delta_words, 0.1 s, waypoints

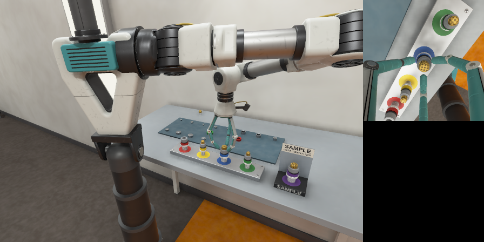R 144 468 727, 0 100 -1, -55 -1 -83, 38, tips 0 -26 200, 22 12 199, -22 13 200. Base. Camera 561, -3 42 91, 100 8 0

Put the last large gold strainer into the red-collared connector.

R left 1 up 13 away 1t500500500i499500500m500500500 B500501500
